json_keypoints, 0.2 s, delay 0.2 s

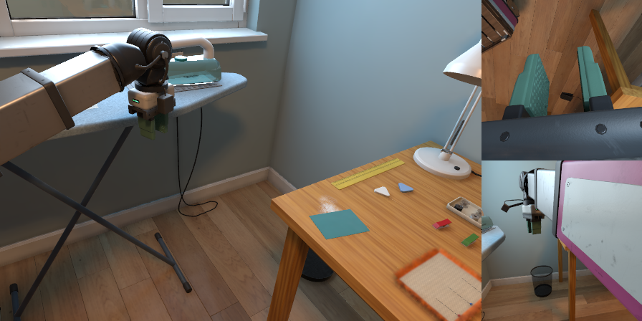R 271 638 914, 0 1 -100, 31 95 0, 30. Camera 577 0 1288, -12 83 -54, 97 20 9
{"arm": {"points": [270.7, 637.8, 1034.4, 262.8, 614.4, 914.3, 278.2, 662.5, 914.6]}}

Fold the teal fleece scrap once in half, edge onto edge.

{"arm": {"points": [375.1, 641.7, 1022.6, 363.6, 620.3, 902.4, 388.1, 664.4, 902.8]}}
